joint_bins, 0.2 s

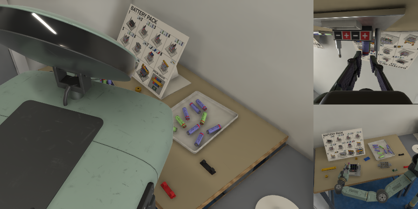R joints -80 63 60 57 44 90 82, 740 330 90, 55 -83 -8, 83 55 -2, 23. Torso joints 619. Base. Camera -229 -298 925, 70 25 -67, 33 -94 0

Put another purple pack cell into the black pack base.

124 132 132 140 125 121 126 49 128 128 128 128
